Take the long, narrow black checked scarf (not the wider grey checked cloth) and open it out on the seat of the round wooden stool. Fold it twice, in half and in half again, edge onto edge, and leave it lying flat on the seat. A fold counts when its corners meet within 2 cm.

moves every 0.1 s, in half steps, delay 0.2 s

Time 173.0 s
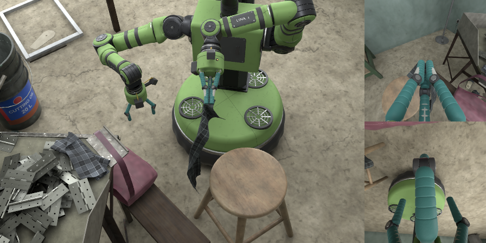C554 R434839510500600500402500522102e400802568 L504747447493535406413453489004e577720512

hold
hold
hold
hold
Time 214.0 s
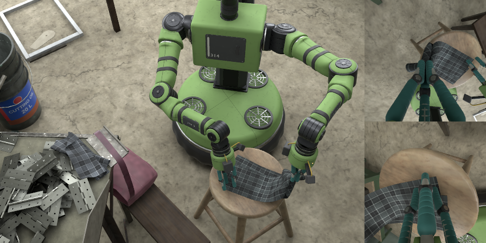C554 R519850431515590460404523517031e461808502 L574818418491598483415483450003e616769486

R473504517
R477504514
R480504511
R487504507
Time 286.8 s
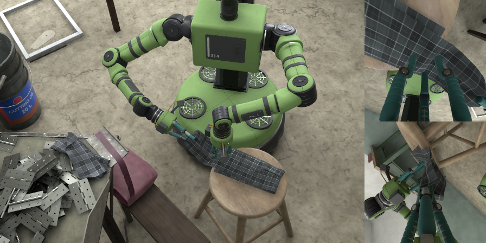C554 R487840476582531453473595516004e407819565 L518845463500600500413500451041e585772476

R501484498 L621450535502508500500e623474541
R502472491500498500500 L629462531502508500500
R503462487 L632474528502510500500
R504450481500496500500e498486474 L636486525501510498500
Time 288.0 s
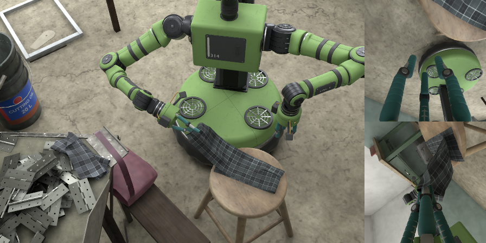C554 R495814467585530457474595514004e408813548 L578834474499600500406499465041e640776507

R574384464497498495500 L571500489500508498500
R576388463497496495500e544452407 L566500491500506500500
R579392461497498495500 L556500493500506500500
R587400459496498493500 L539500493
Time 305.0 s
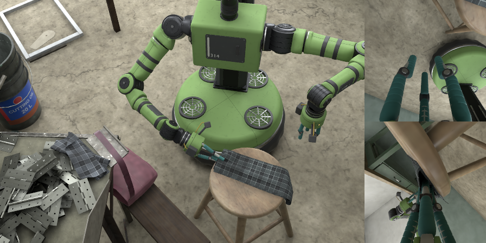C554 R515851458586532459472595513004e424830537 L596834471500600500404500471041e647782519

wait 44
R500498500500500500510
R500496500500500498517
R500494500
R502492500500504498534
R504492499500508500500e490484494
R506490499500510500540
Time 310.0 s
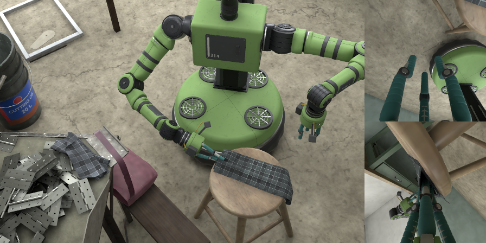C554 R515851457586531459472595513008e424830537 L596834471500600500404500471041e647782519

R508490500500512500530
R510494500502512500527
R512494497502510500500
R513494495502508501528
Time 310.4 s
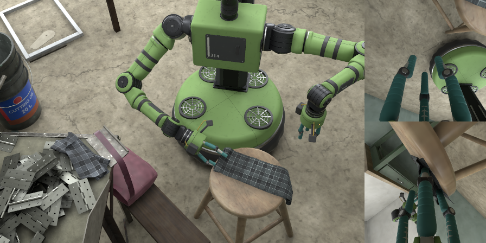C554 R516848457583530453474595515065e422826536 L596834471500600500404500471041e647782519

R513494495
R513494495500504500511
R510496498500504500500
R508496498
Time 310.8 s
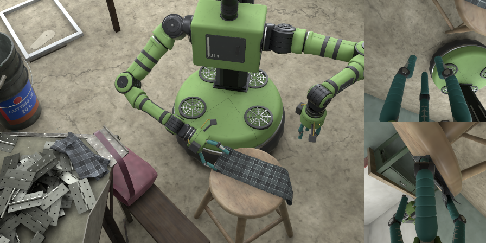C554 R518847456581531450474595517094e422825535 L596834471500600500404500471041e647782519

R504498499
hold
hold
hold
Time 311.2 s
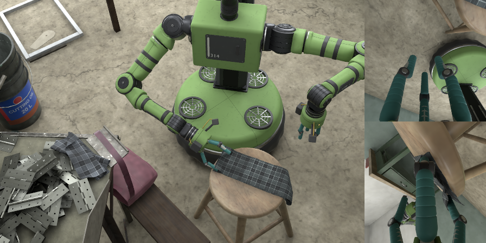C554 R519847456580531449474595517094e423826534 L596834471500600500404500471041e647782519

hold
R497500503 L493500497
R491500504 L486500493
R483498508 L477502489500498500500
R478498509 L470502485500496500500
R472498513e477484516 L463502482
R471498515500500500497e476484518 L458504479500496500500e474476459
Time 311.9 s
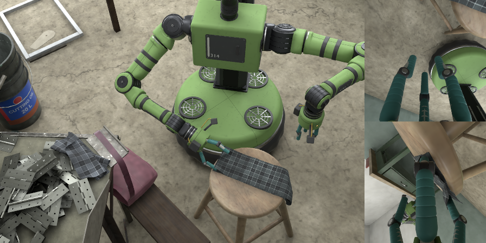C554 R517847457580531449474595517094e421825536 L592834470500600500405500470041e645780516

R469500516498502499500e476486522 L446506474500494500500
R469500518497504497496 L432506467500490498500
R466504520497506495500 L409508456500486500500
R466506522496508493496 L393512449500484500500
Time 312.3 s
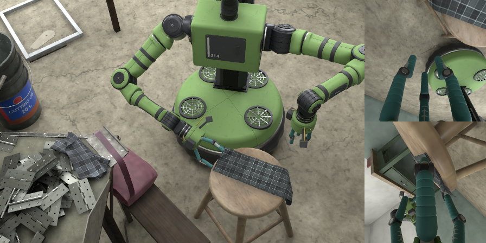C554 R512846460580530448475595516089e417823540 L584835465500600500406500467041e640776507

R471512523494510491500 L381516448498482500500
R476516520491512490496 L374518454498482500500
R484524518491512490500e500526541 L368520464498480500500e391484421
R491528514491512490496e509538539 L366522472499480502500e387490430
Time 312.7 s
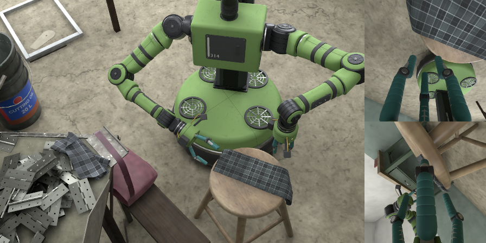C554 R506848464578524443480597514080e414823547 L565837457501600500410501457041e624772492

R498532511493514489500e517544535 L368524480499480502500e385496441
R508532508492514492500 L375528485500482500500e389504450
R519526502494512493500 L394530488500486500500
R527522494495510495500 L418534491
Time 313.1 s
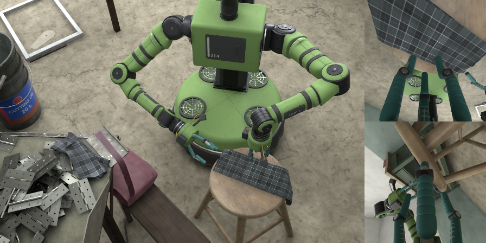C554 R506853466575517436487599511076e416830553 L542841453500600500415501447041e605771481

R528514487497508497500 L445532495499496502500
R525510486500508498500 L466528496
L483516498
hold
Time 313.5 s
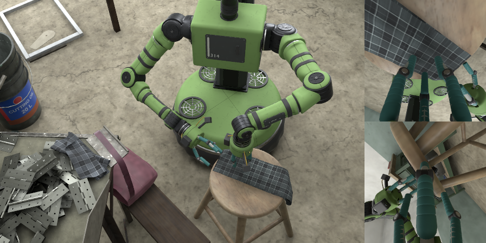C554 R510856464572514432490599509076e426842558 L531847452500600501417501444041e594773477

hold
R502500500
hold
hold
R504498499 L502506500
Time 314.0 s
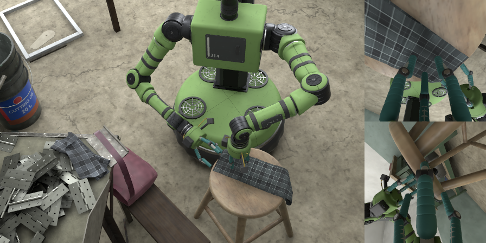C554 R511856464571514431490599510076e429845559 L530848451500600500417500444041e593774476

R507496496 L502512500
R509488496 L502520500500498500500
R507484496 L500524500
R506482499 L500524500
R502484500 L498520500
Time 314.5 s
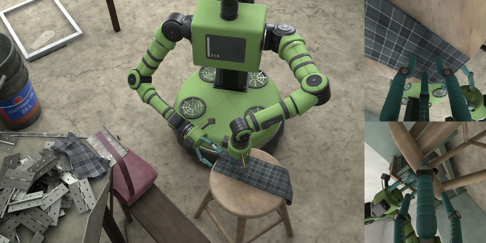C554 R512855463571514431490599510076e430846559 L530850451500600500418500443041e593775476

R500490500500498500500 L496512501
R498494500498496500500 L491506504
R498498500498494500500 L483504508
R498500500500490500497e472472476 L478504511
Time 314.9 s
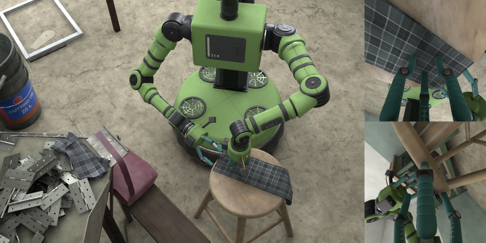C554 R513853463571514431490599510076e430846559 L530852451500600500418500443041e593777476

R499498502500484500497e463460466 L475504514
R491498498500482502500e458450461 L473504515
R487496497500480502500e475468473 L473504515
R487494497502478500500e495492489 L474504512
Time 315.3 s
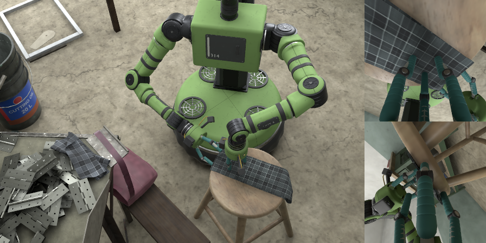C554 R512852463576513436490599508073e425840554 L527852453500600500418500443041e590777475

R492492500501480498500 L481504509
R496494501500486498500 L489504507
hold
R500500500 L497504503
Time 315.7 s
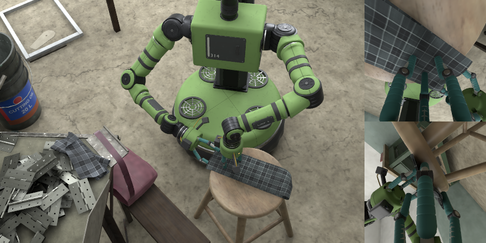C554 R510851463582514445488599508073e424839552 L523852455500600500418500443041e587777475

hold
hold
hold
hold
R498502499500498500489
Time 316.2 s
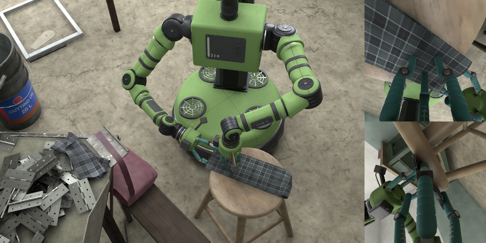C554 R510851463583514447488599507073e425839552 L522852455500600500418500443041e587777475

R494502499500494502475
R491506498502492501500
R489506498502490501480
R489508498502490501500
R489508498500490502485
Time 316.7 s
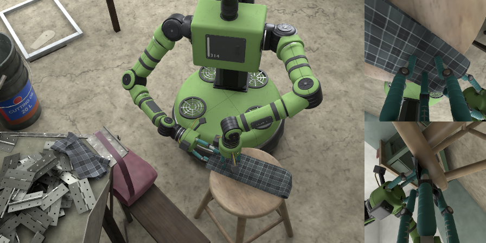C554 R509852463585515449487599507045e425840552 L522852455500600500418500443041e587777475

R491508498500490502500
R495506497500492502486
R497506497
R500508498502496501487
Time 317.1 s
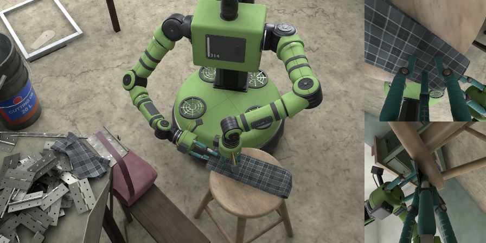C554 R508853463588516455486599507020e426840551 L522852455500600500418500443041e587777475

R500508498502496501500
R498508499
R498506499500498502500
hold
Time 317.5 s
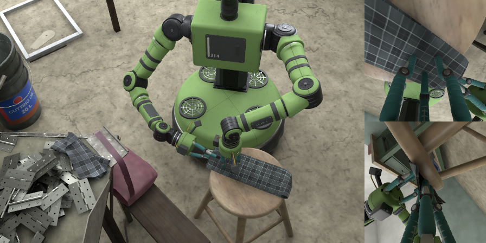C554 R507854462589517457485599508004e426840550 L522852455500600500418500443041e587777475

hold
hold
R500500500 L502494501
L507482504e505482503
R500498500 L519464512500502500500
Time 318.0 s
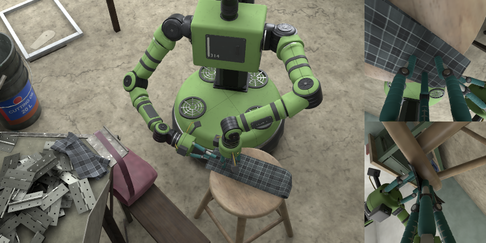C554 R507855462589518458484598508004e426840550 L522852455500600500418500443041e587777475

R499496502 L536450520500506500500
R497492503 L562444535500508500500
R495488503 L582444544500512500500
R494476501 L601450552500512500500
